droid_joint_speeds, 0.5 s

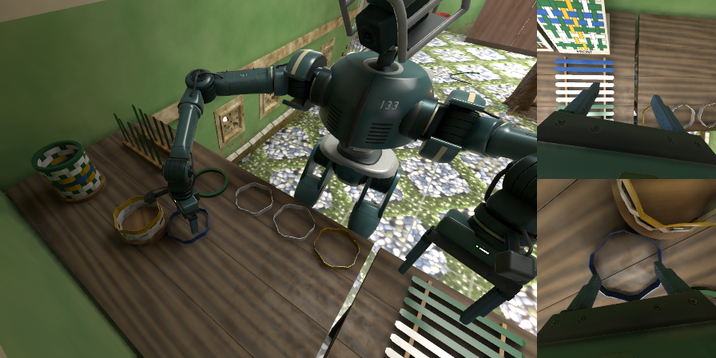R joints 87 54 -104 87 -95 70 52, 519 -338 38, 9 -3 -100, -31 -95 0, 92. L joints 128 59 -107 106 -79 81 31, 487 268 319, 38 -10 -92, -25 -97 0, 90. Torso joints 350. Base. Camera 761 125 732, -57 -37 -74, -56 83 2

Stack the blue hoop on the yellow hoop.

[-0.07, -0.03, -0.01, -0.05, -0.02, -0.07, 0.00, 0.03, 0.00, 0.00, 0.00, 0.00, 0.00, 0.00, 0.00, 0.19, 0.000, 0.000, 0.000, 0.000]
